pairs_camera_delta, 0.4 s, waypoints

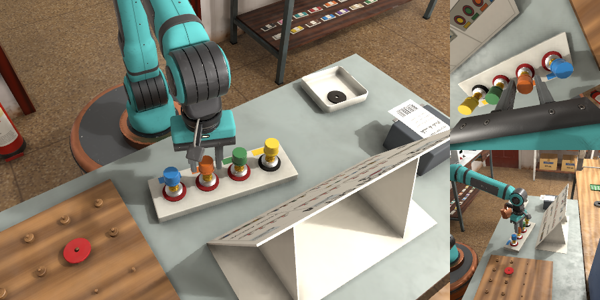R -38 27 737, 1 65 76, -99 12 -8, 39. Camera 664, -1 -65 -76

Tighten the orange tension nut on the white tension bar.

position x=-1 y=+0 z=+0 rotation rx=+0.0 ry=-0.1 rz=-0.1 grip=-39
